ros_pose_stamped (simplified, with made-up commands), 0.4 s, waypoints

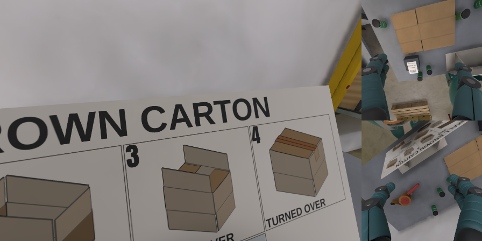R 359 13 1204, -11 7 -99, 24 97 4, 106, tips 0 -62 146, 12 61 147, -12 61 147. L 383 473 1211, 1 0 -100, 0 -100 0, 126, tips 0 75 145, 12 -74 147, -12 -74 147. Base. Head 0 26. Camera 200 0 1070, 90 0 -44, 0 -100 0
right_pose: {position: {x: 0.3590, y: 0.0126, z: 1.2043}, orientation: {x: -0.117, y: -0.991, z: -0.028, w: 0.057}}
right_gripper: {position: 0.1061}
right_thumb: {thumb_x: 0.0000, thumb_y: -0.0624, thumb_z: 0.1459}
right_index: {index_x: 0.0115, index_y: 0.0608, index_z: 0.1471}
right_middle: {middle_x: -0.0115, middle_y: 0.0608, middle_z: 0.1471}
left_pose: {position: {x: 0.3834, y: 0.4727, z: 1.2107}, orientation: {x: -1.000, y: 0.001, z: -0.003, w: 0.000}}
left_gripper: {position: 0.1261}
left_thumb: {thumb_x: 0.0000, thumb_y: 0.0751, thumb_z: 0.1455}
left_index: {index_x: 0.0115, index_y: -0.0741, index_z: 0.1465}
left_middle: {middle_x: -0.0115, middle_y: -0.0741, middle_z: 0.1465}
base: {forward: 0.0000, left: 0.0000, turn_left: 0.000}
head: {pan: -0.002, tilt: 0.452}

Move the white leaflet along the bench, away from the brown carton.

right_pose: {position: {x: 0.3391, y: 0.0327, z: 1.1743}, orientation: {x: -0.333, y: -0.926, z: -0.043, w: 0.170}}
right_gripper: {position: 0.0795}
right_thumb: {thumb_x: 0.0000, thumb_y: -0.0521, thumb_z: 0.1457}
right_index: {index_x: 0.0115, index_y: 0.0426, index_z: 0.1468}
right_middle: {middle_x: -0.0115, middle_y: 0.0426, middle_z: 0.1468}
left_pose: {position: {x: 0.3832, y: 0.4720, z: 1.2115}, orientation: {x: -1.000, y: 0.000, z: -0.010, w: 0.001}}
head: {pan: 0.006, tilt: 0.450}
